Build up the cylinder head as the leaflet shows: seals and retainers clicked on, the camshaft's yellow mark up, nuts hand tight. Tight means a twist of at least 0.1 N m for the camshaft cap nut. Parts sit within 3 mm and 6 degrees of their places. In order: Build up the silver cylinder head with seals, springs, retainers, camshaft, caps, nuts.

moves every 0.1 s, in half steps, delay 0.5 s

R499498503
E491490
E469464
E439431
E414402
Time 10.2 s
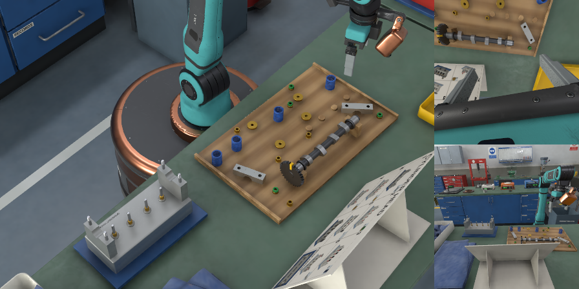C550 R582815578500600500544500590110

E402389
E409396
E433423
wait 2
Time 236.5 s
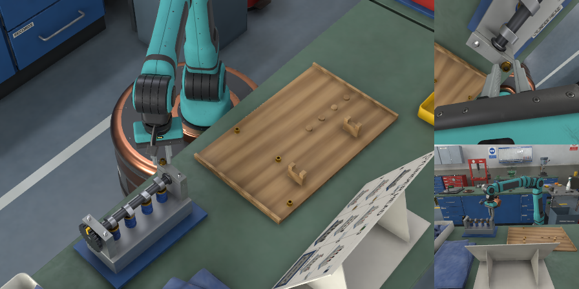C550 R460847524500600501401500487023

R499498502500370500500
R501496503500356500500
R500496503500352500500
R501496504500350500500
R499496505500350500500
R499496504500348500500
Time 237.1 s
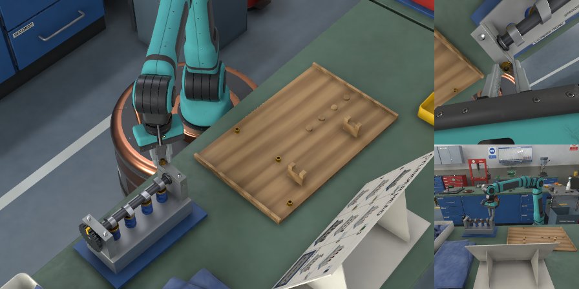C550 R460847524500600501410500457023

R498496502500348500500
R498498502500348500500
R498498501500350500500
R498498504498350499500
R499496504498350499500
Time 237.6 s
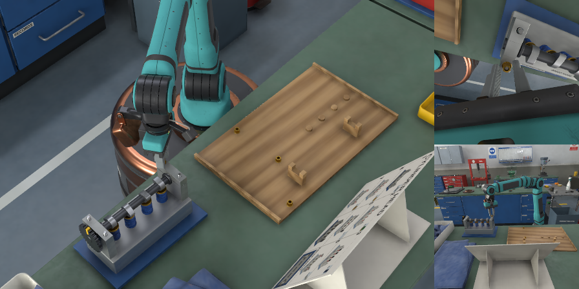C550 R461847524499600501486500401023

R498496504499348498500
R499496503500348500500
R499498502500348500500
R500498502500350500500
R499498504500350500500
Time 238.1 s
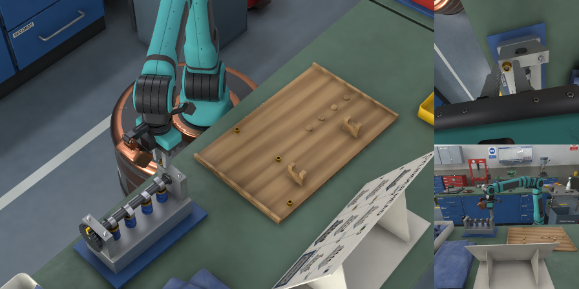C550 R461847524499600500577501436023

R499496504500350500500
R498496503500348500500
R499496501501348499500
R500498503502348499500
R499498503500350500500
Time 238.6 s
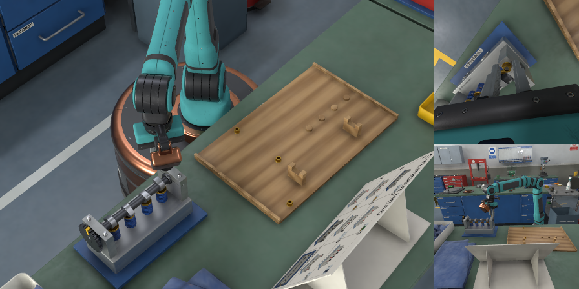C550 R461847525500600499595501533023

R498498502500356500500
R498496502500370500500
R500496502500396500500
R499496502500434500500
R501498503500466500478
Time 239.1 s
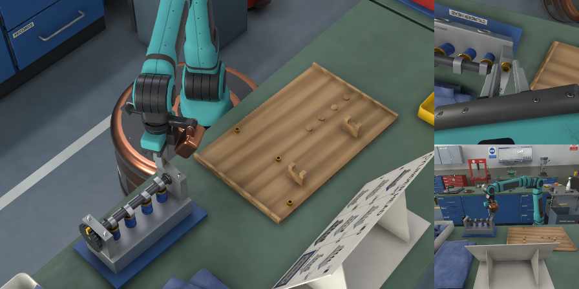C550 R461847525500600500521500598023

hold
hold
R498498503
R498498503500512500500
R498498503500538500500
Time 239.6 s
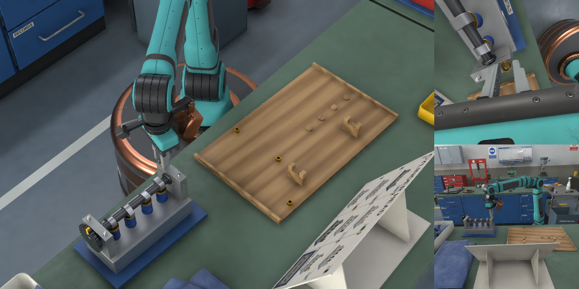C550 R460847525500600500444500583023

R498498503500572500500
R498498503500604500500
R498498504500630500500
R499498504500644500500
R499498504500650500500
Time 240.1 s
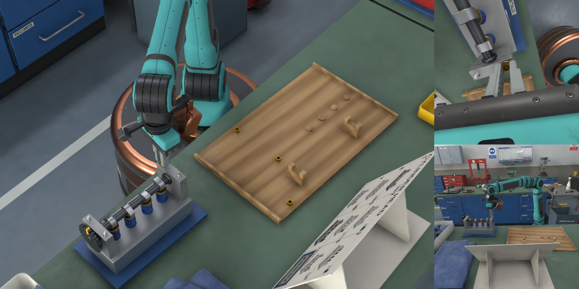C550 R460847525500600500440500580013

R498498504500652500500
R499498504500652500500
R500498504500652500500
R498498504500652500500
R499498504500652500500
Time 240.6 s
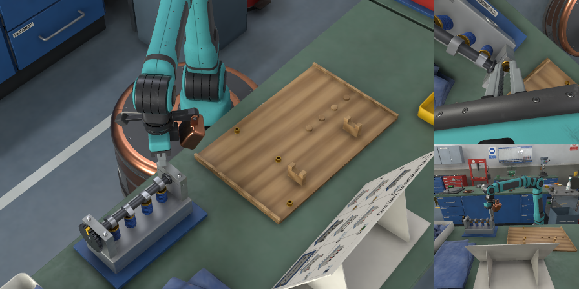C550 R461847525500600500502500600013

R498498503500652500500
R499498504500652500500
R499498504500654500500
R498498504500654500500
R499498504500654500500
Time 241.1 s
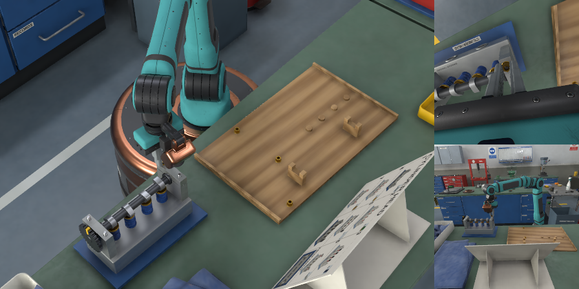C550 R461847525500600500586500551013

R500498504500652500500
R498498504501652502500
R499498504502652501500
R500498504502652501500
R499498504500652500500
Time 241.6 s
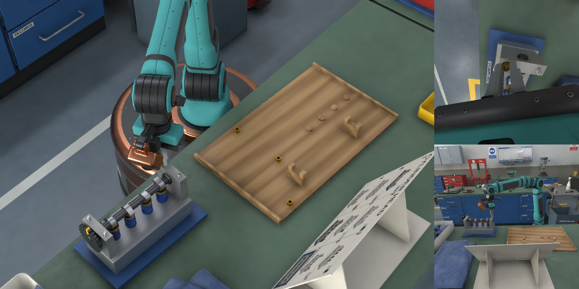C550 R461847524500600499589500453013

R500498504500650500500
R499498504500652500500
R499498504502652499500
R499498505502646499500
R500498506501630499500
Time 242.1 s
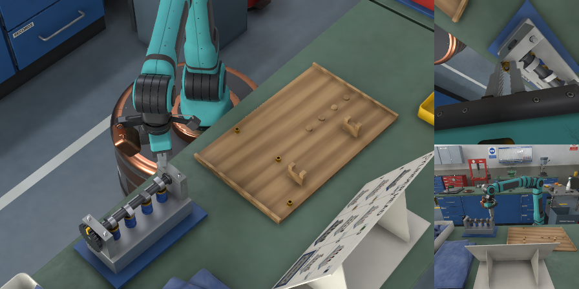C550 R461847524499600500506500400013

R499500504501606498500
R499500506501570498500
hold
hold
hold
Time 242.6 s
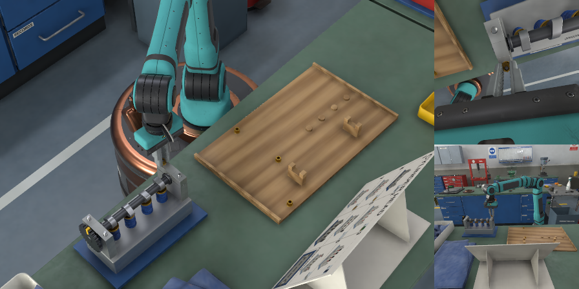C550 R460847524499600500418500443013

hold
hold
R499498506500500500514
R499498506500498500510
R499498504
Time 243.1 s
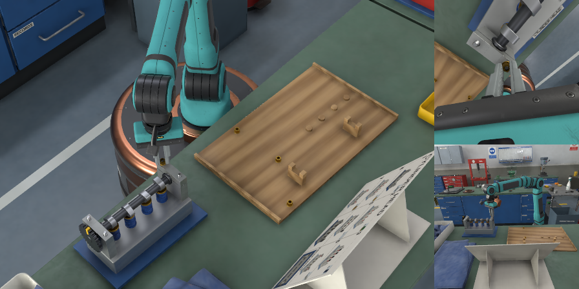C550 R460847524500600500401500487013

hold
R498498500500492500500
R498498502500466500500
R498496502500434500500
R500498502500398500500
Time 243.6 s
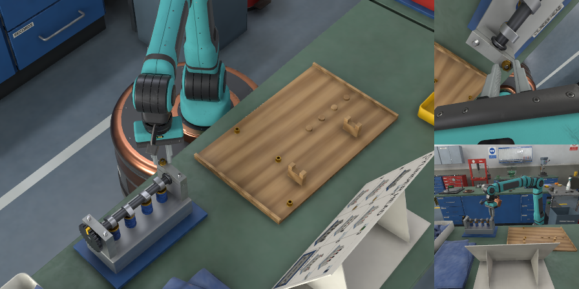C550 R460847525500600500401500487023

R499498502500374500500
R499498502500358500500
R499496502500352500500
R500496503500350500500
R499496503500350500500
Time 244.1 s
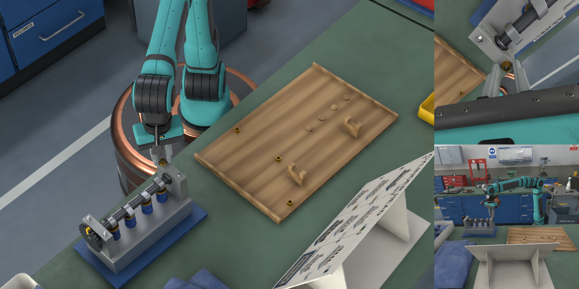C550 R460848525500600500406500467023

R501496502498350501500
R500498502498348500500
R500498502498348500500
R499498504500348500500
R498498504500350500500
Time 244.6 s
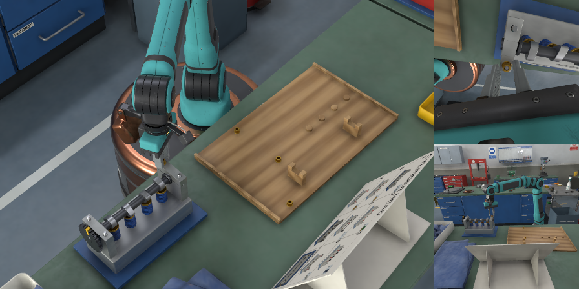C550 R460848524500600501472501404023

R499498502500350500500
R499498501500350500500
R498498501499348498500
R499496503499348498500
R498496502500348498500
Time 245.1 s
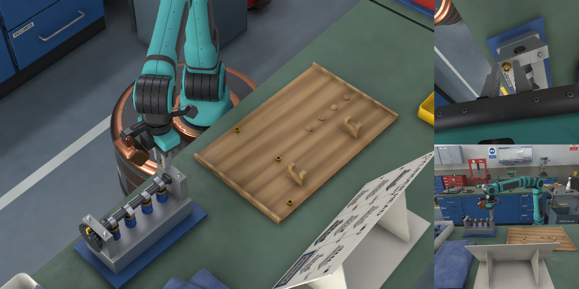C550 R461848524499600500567501426023

R500496504500350500500
R499498504500350500500
R498498504500350500500
R497498503500348500500
R500496503500348500500
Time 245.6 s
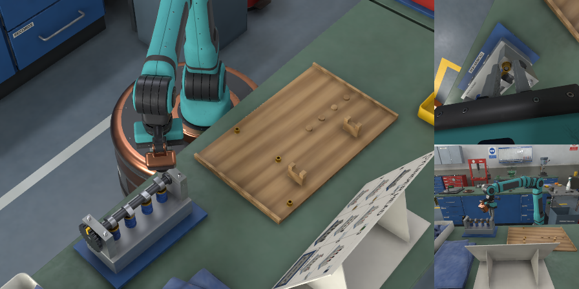C550 R461848524500600500598500519023

R499496503500348500500
R501496504500352500500
R500498504500368500500
R499498504500390500500
R499498502500428500500
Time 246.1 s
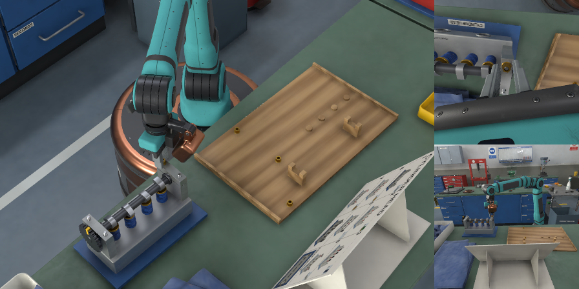C550 R461848525500600500535500594023

R499496502500462500478
hold
hold
R499496504500498500500
R498496503500506500500
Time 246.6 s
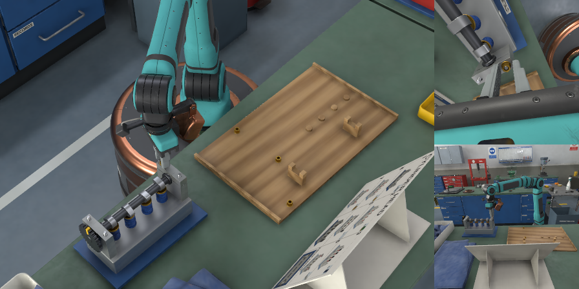C550 R461848525500600500449501586023

R498496503500530500500
R498496503500562500500
R498498503500598500500
R498498503500626500500
R498498504500644500500
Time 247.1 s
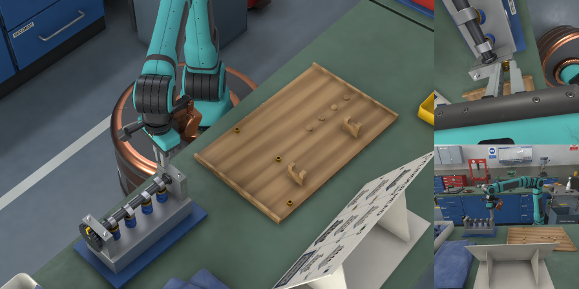C550 R461848525500600500439500580013

R497498503500652500500
R498498504500654500500
R497498505500654500500
R498498505500656500500
R498498504500656500500
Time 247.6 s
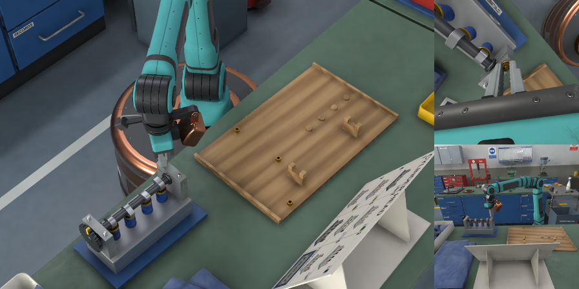C550 R461848525500600500488500599013

R497498506500656500500
R497498505500656500500
R498498506500656500500
R497498506500656500500
R498498504502656500500
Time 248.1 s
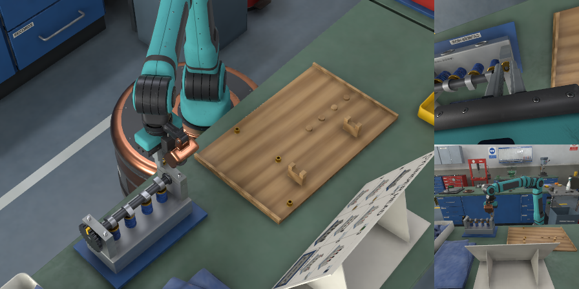C550 R461848525500600499579500561013

R497498505502652499500
R498498505503636501500
R498498504501612502500
R499498504502572501500
R500498504502540501500
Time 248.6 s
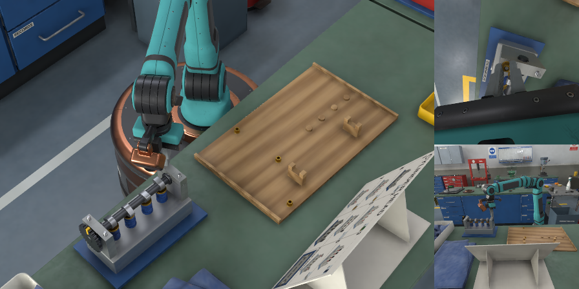C550 R461848524500600499592500462013

hold
hold
hold
hold
R499498504500520500500
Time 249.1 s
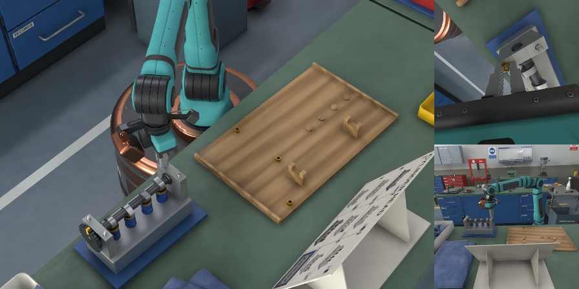C550 R461848524500600500539500408013

R499498504500544500500
R501498504500574500500
R501498504500596500500
R499498504500610500500
R500498504500614500500
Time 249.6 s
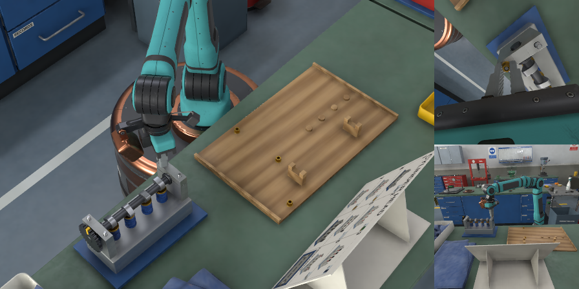C550 R461848524499600500534500406013

R500498504502604500500
R501498504502588499500
R500498504502560499500
R499498503500534500500
hold
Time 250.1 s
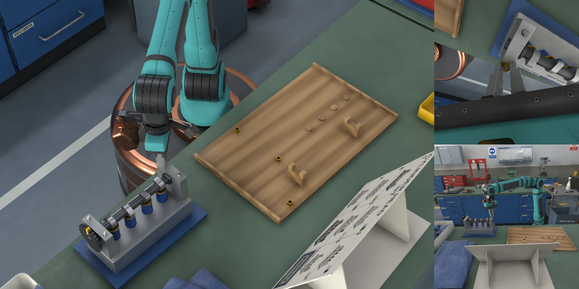C550 R460848524499600500481500402013

hold
hold
hold
R500498503500500500514
R500498503500500500504
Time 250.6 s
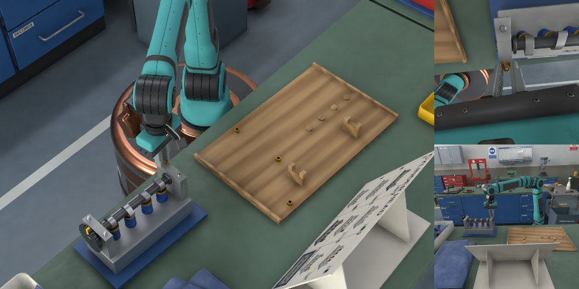C550 R460848524499600501439500421014

hold
hold
R498494504
R498480504
R502460503
R526440500499496498500
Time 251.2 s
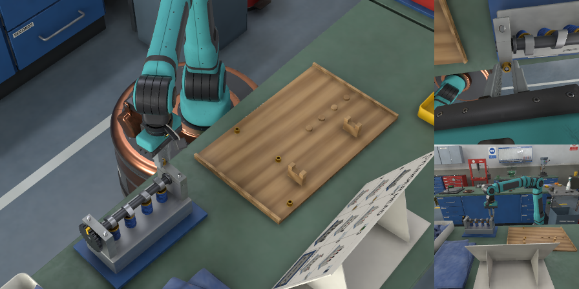C550 R461848524499600501438500422018

R554432498500490500500
R585458495500470500500
R604494491500448500507
R612526489500428500500
R612538489499418498500
R611544492499414498500
